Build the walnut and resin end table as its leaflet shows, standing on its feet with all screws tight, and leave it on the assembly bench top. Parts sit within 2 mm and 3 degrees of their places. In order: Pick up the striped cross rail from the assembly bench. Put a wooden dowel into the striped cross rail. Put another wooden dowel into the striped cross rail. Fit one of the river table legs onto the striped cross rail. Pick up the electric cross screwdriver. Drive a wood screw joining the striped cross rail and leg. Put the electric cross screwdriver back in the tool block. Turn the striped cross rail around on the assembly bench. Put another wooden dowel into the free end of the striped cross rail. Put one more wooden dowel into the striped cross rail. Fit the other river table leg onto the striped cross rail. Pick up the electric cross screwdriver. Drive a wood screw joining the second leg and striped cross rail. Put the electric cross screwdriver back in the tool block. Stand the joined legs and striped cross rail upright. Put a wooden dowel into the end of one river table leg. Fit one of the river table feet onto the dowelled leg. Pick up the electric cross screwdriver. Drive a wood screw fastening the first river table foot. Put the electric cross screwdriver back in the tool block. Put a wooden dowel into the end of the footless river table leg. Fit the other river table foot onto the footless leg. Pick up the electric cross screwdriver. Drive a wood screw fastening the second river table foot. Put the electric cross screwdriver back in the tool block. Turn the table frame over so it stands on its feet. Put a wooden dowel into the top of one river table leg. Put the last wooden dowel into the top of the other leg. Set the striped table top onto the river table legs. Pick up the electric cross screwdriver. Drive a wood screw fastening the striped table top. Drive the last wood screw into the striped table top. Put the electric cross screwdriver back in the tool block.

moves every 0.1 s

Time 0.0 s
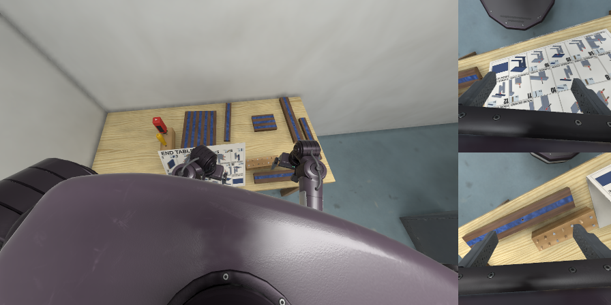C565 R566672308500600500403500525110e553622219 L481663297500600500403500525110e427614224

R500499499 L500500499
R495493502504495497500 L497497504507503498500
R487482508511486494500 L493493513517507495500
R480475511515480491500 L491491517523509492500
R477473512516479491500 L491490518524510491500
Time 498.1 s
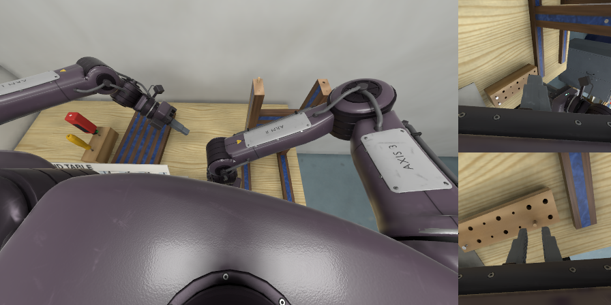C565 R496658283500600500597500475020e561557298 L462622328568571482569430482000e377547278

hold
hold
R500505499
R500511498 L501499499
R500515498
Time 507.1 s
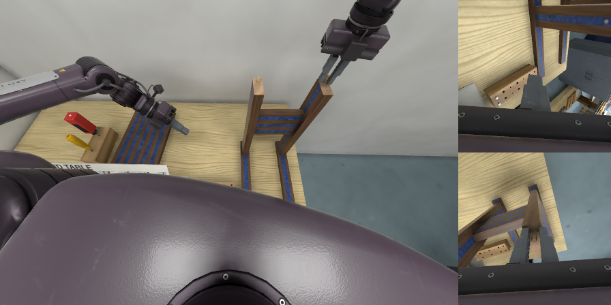C565 R568576342500600500597500475014e588495267 L461622328568571482569430482000e376547278

R500491497
R501486498
R501487499
R501492499
R501496499
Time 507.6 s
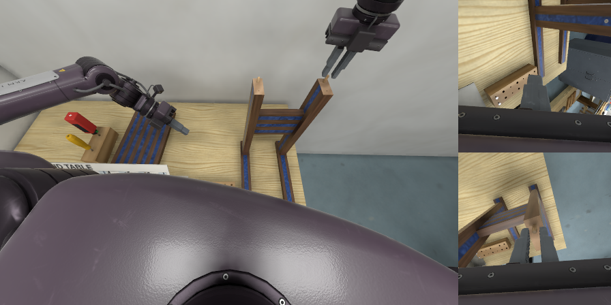C565 R568571342500600500597500475014e586493266 L461622328568571482569430482000e377548278

hold
hold
R501500498500500500486
hold
hold
hold
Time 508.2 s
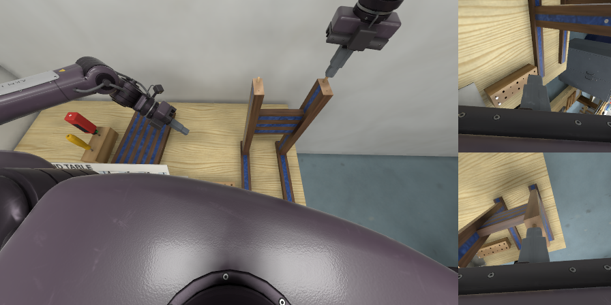C565 R568571342500600500597500475000e586493266 L461622328568571482569430482000e377548278

hold
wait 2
R501503498
R501508498
R501510498
R501514498
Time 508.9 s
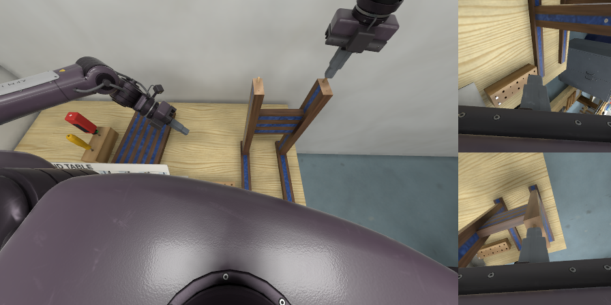C565 R568572342500600501597500475000e587493267 L461622329568571482569430482000e377548279

R501517499
R501518499
hold
hold
hold
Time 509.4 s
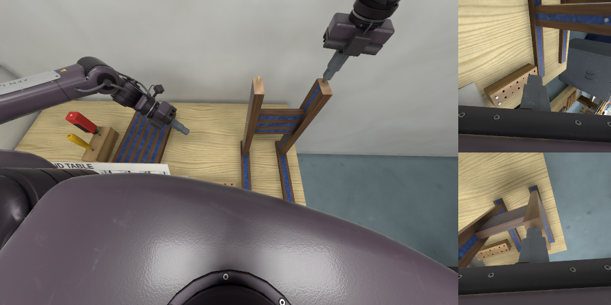C565 R568573343500600502597500475000e588494268 L462622329568571482569430482000e377547280

R501497498
R497481496500500502500
R485474489506500511500
R472478478511499521500
R465489472514498527500
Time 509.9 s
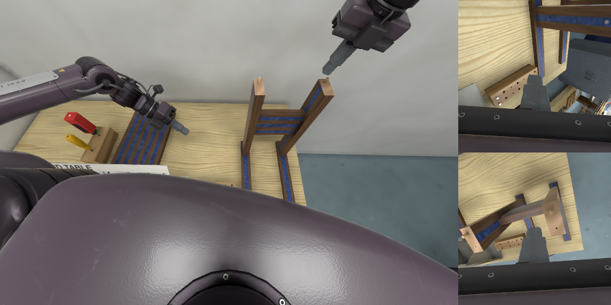C565 R559565336479597511595523478000e598495257 L461622328568571482569429482000e377548277

R462498472515499530500
R464503473516499531500
R469504471516499532500
R481507464514498531500
R494510456512498528500
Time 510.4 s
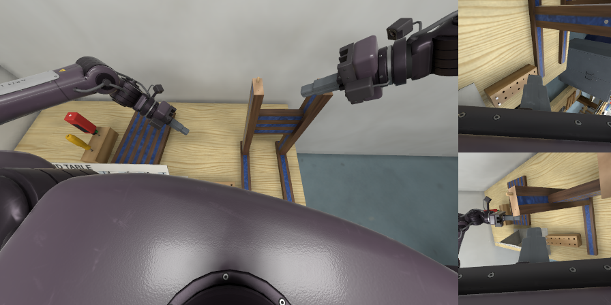C565 R544568319431565533567574493000e628526231 L461622328568571482569430482000e376547278

R509513453509497522500
R521516453507497518500
R528519455505497516500e485556434
R530521457504496514500e477547443
R531523458498496506500e479529460
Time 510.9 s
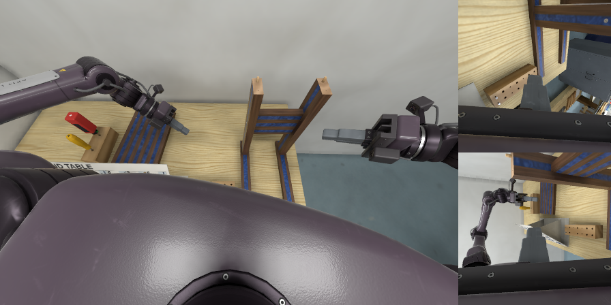C565 R557577296414537536541591505000e624559195 L461622329568571482569430482000e376547279

R531525458490497494500
R525522465486498485500
R517517474483499480500
R512513482484499481500
R509509488488499485500
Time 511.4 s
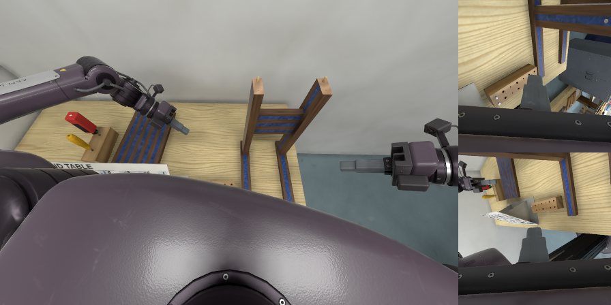C565 R568587281428566521564575484000e623558191 L461622329568571482569430482000e377547279

R505504493493499491500
hold
hold
R500500499
hold
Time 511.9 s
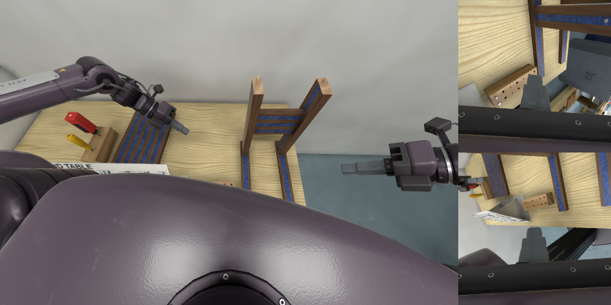C565 R568588280431571518568571482000e624555194 L461622329568571482569430482000e376547279

hold
R499500500
hold
hold
R500500498
hold
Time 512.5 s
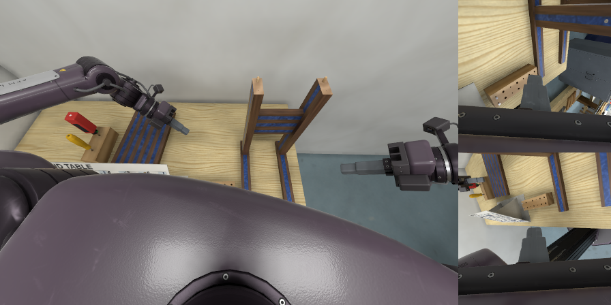C565 R568588280431571518568571482000e624555195 L461622329568571482569430482000e376547279

B500502501
B500509504
B499519508
B498530513
B497539517
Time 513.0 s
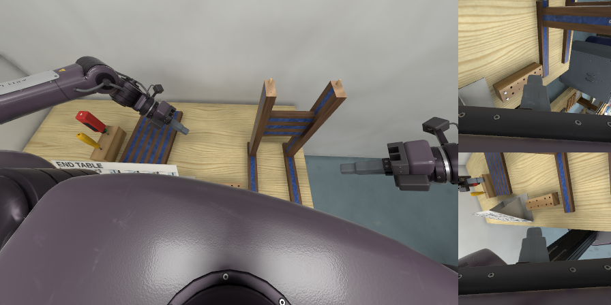C565 R567588280431570518568571482000e624555194 L460622329568571482569430482000e377547279

B496547520
B496553523
B496557525
B495559527
B495560527
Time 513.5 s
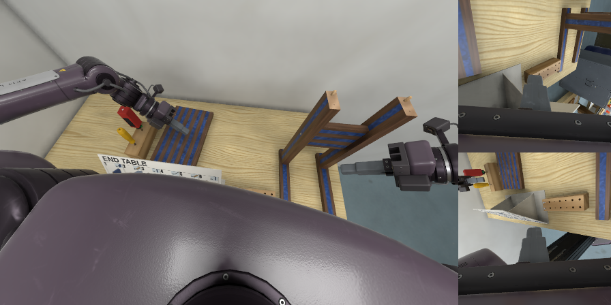C565 R568588280431571518568571482000e627555192 L461622329568571482569430482000e380547279

B495559526
B496556524
B496552523
B497545520
B497536516
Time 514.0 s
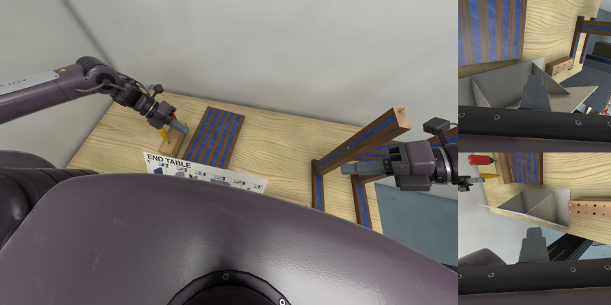C565 R569588280432571518569571482000e627555193 L462622329568571482568429482000e380547279

B498526512
B499517507
hold
hold
hold
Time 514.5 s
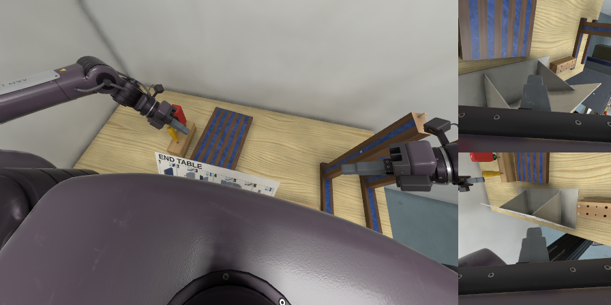C565 R569588280431571518568571482000e624555194 L462622329568571482569430482000e377547279

hold
hold
hold
hold
hold
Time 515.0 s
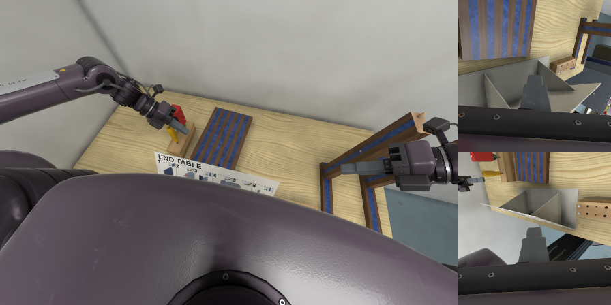C565 R568588280432571518568571482000e625555194 L461622329568571482569430482000e377547279

hold
R494510512495506500540 L502499516502501507500
R486522526489512500540 L502500535505501514500
R482531536485516500540 L503504549506501518500
R479534541483519500540 L503509553506502520500
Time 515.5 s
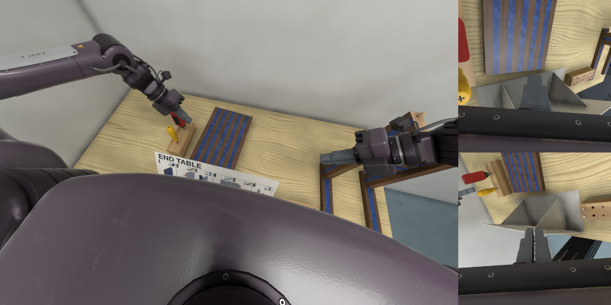C565 R562598293435574517563565458009e628549205 L462624345551585486582447477000e383542292

R478535541483520500540 L503515553507502521500e544479552
R478534539484521500540 L502520551508502521500e552483549
R478534538484522500539 L501526548508502522500e556492545
R478535539484522500500 L500532544507502522500e558506540
R478535541485522499500 L500539538506502520500e557515533
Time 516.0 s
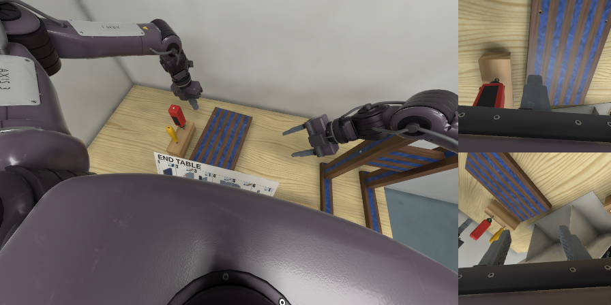C565 R550618315442580517538545419070e629541237 L463638372513599496594486468000e411536317

R477535542485522499500 L500544531506502518500e554523526
R477534542486522500500 L499544519504501511500e538532517
R477534541486522500500 L499541507
R477533541486522499500 L497534500
R477533541487523499500 L498525498
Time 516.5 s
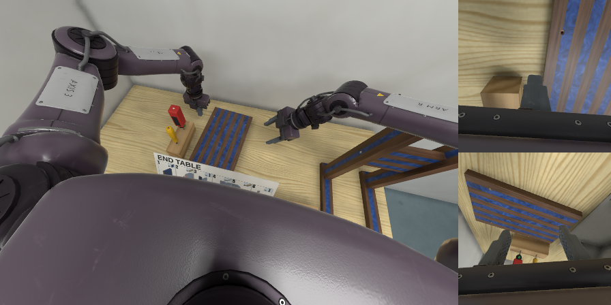C565 R538637338449585516501519402070e616546268 L463660379500600499594500467000e428550324

R477534541487523499500 L499513498
R478535539488523499500 L499504498
R482536532490519500500e458522531
R487536523493514500500e463522523
R494531513497508500500
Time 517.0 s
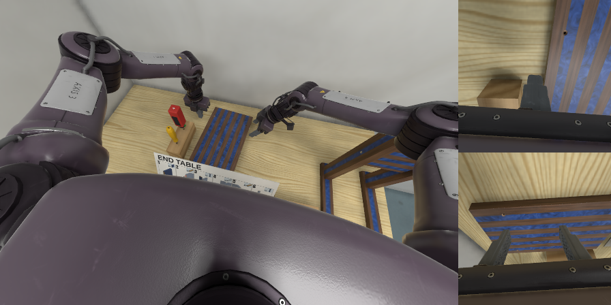C565 R528656355455588515468500405070e596558286 L463662379500600500594500467000e429552324

R499525502
R501513499
R501504499
hold
hold
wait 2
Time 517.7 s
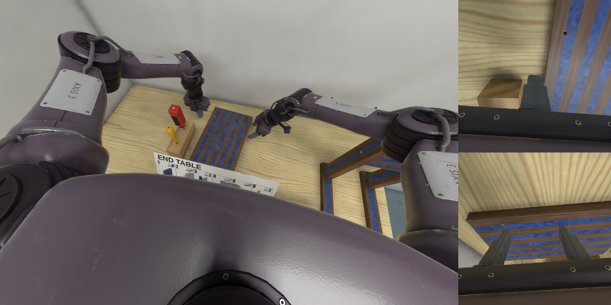C565 R528662356455588516467500406070e593563287 L463662379500600500594500467000e429552324

R501498498
hold
R501498498
hold
hold
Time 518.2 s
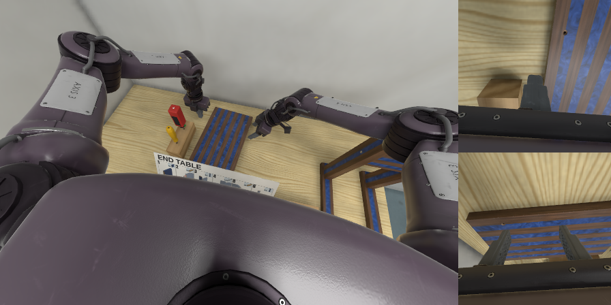C565 R528661356455588516467500406070e593563287 L463662379500600500594500467000e429552324

hold
R500509504 L504508502
R499519508500500499500 L507518504
R499524506 L506523503
R500525503500500500500 L502523502
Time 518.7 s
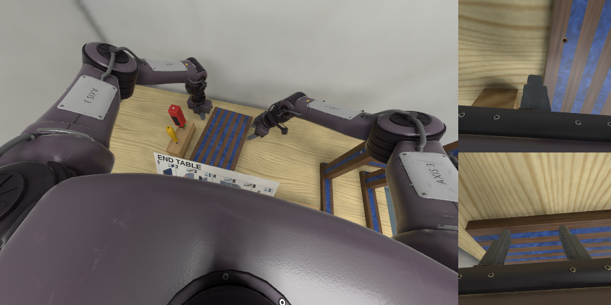C565 R528670358456588515467500406070e587567288 L465670381500600500594500467000e434557325

R501525500 L501523499
R500523498 L501522497
R499516498 L501515497
R498508499 L501508498
R497502501 L504502498
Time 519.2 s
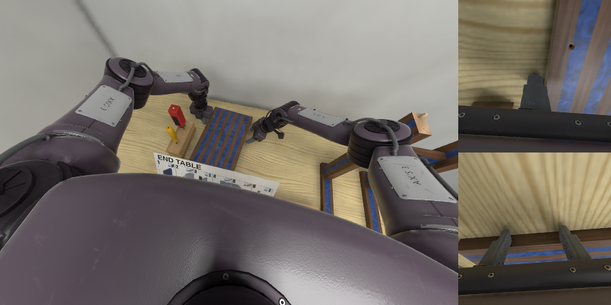C565 R527679359456588515467500406070e581574289 L466679381500600500594500467000e440565324

R496501500 L505500497
R495500500 L506499496
R495499500 L506499496
R494499500 L505499496
R493498501 L506499496
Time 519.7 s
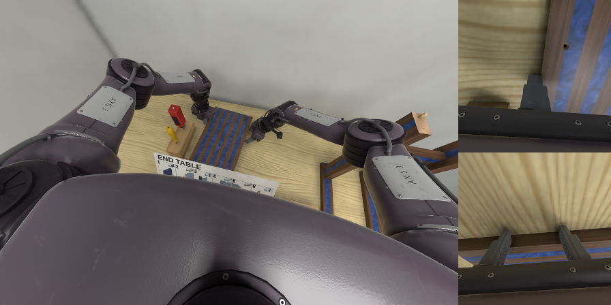C565 R526680360457589515467500406070e579575289 L467679380499600500595501467000e441565324

R492498500 L507499495
hold
hold
hold
R490497501
R488497501
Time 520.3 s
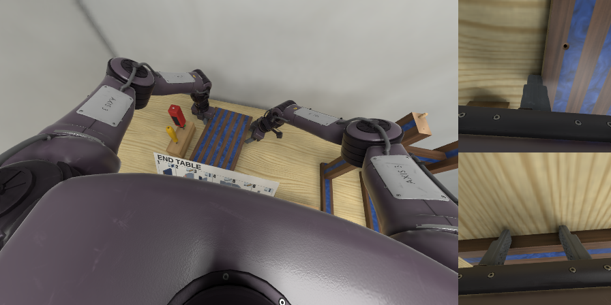C565 R526680360458589515467500406070e578575289 L467679380498600501595502468000e440565324

R487496501 L507497495
L508495495
L509490495
R489496500 L511484495
R490496500 L512479495
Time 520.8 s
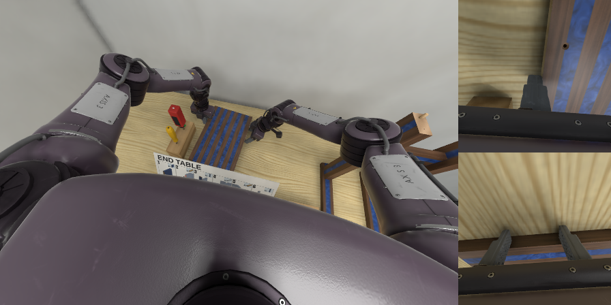C565 R526680360458590514467500405070e577574289 L467675380497600501595503468000e439563324

L513477495
R491496500 L514475495
R491496499 L516473494
R491496499 L518470493
R492496500 L519469493
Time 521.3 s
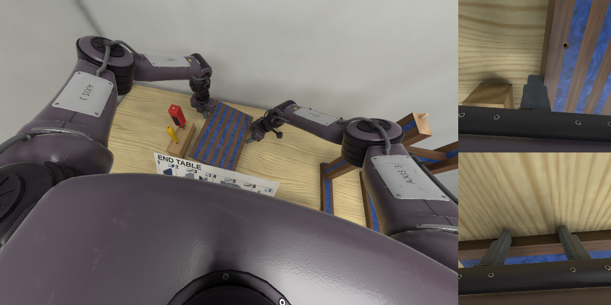C565 R527680359458590515467500406070e578574289 L470662379497600501595503468000e435554325

R492496500 L522467492
R493496500 L525467491
R494496499 L528467490
R495496499 L530468489e509484502
R495496499 L533468487e513483501
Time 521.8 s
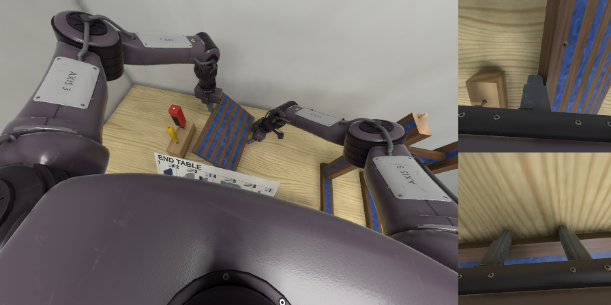C565 R528681359458589515467500406070e580575289 L479645376497600501595503468000e434545325

R496496499 L536471485e512486501
R497496498e499500501 L538474485e515492501
R498496498 L539477484
R498496499 L538481485
R500495499 L538484484
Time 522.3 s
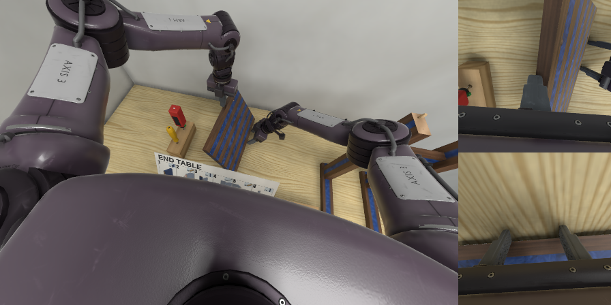C565 R530681358458589515466500406070e581574289 L495631371498600501595502467000e441538326

R503492498 L538487485
R506488497 L536490485e526491499
R513487495 L533494487e526491498
R515485494 L530496487
R515485494 L528498488
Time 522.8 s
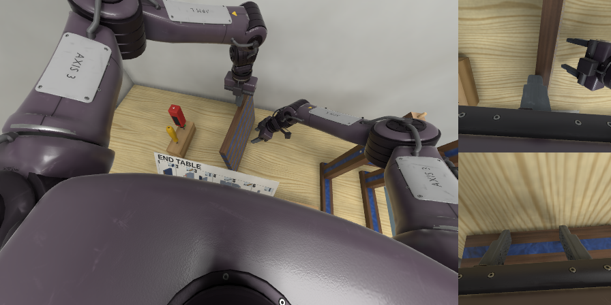C565 R534674357456588516467500406070e588570287 L512624365500600500595500467000e451533326

R514486495 L525500489
R512488495 L521502491
R509490495 L517502492
R507492497 L513503494
R506493497 L510503495e515499497
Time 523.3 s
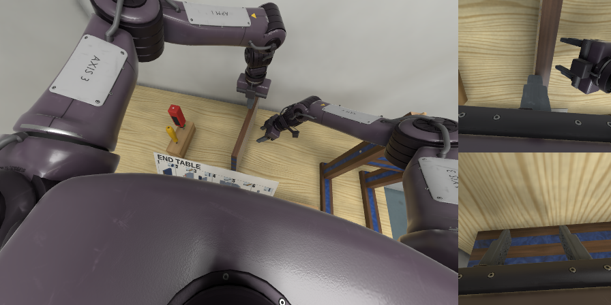C565 R540669355456588516467500406070e595566285 L522624361500600500594500467000e460533325

R504495497 L506502496e512497497
R502497498 L504502497e509499498
Le506501499
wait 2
L499503499
hold
